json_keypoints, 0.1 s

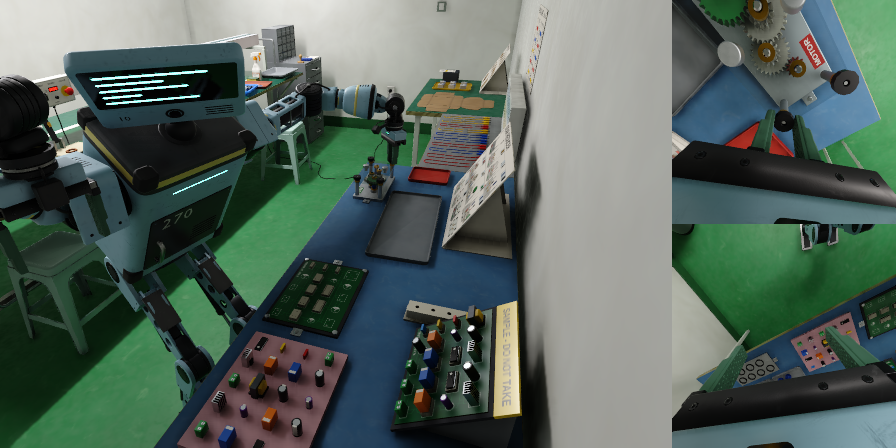R 378 -395 345, 0 0 -100, 0 100 0, 110. L 318 751 86, 0 0 -100, -84 55 0, 26. Base. Camera 1027 -575 682, -51 69 -51, 81 59 -2
{"right": {"points": [378.2, -394.8, 465.0, 378.5, -459.9, 345.1, 378.5, -329.9, 344.9]}, "left": {"points": [318.6, 751.0, 206.4, 299.4, 763.2, 86.4, 337.6, 738.2, 86.4]}, "base": [0.0, 0.0, 0.000]}

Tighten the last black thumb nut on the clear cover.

{"right": {"points": [378.4, -395.0, 464.6, 378.6, -460.1, 344.6, 378.6, -330.1, 344.6]}, "left": {"points": [319.3, 751.4, 207.4, 291.0, 762.1, 87.4, 347.6, 740.3, 87.5]}}
